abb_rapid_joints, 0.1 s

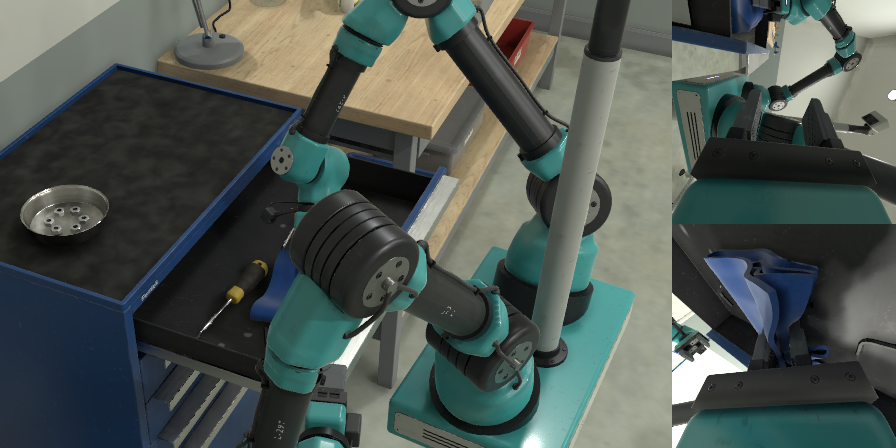R joints -29 42 121 46 29 -21, 388 74 46, -23 58 -78, 8 -79 -61, 15. L joints 68 18 134 43 92 -78, 176 395 149, 38 -93 1, 0 1 100, 53. Camera -277 1285 1201, 36 -71 -60, -88 -47 2
T_ROB_R: MoveAbsJ [-29.0,42.4,120.8,46.3,28.9,-20.9], vmax, fine, tool0;
T_ROB_R: g_MoveTo 15.3;
T_ROB_L: MoveAbsJ [67.8,18.4,133.9,42.7,92.1,-78.2], vmax, fine, tool0;
T_ROB_L: g_MoveTo 52.5;

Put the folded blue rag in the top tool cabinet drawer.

T_ROB_R: MoveAbsJ [-28.9,42.3,120.8,46.1,29.1,-20.7], vmax, fine, tool0;
T_ROB_R: g_MoveTo 8.4;
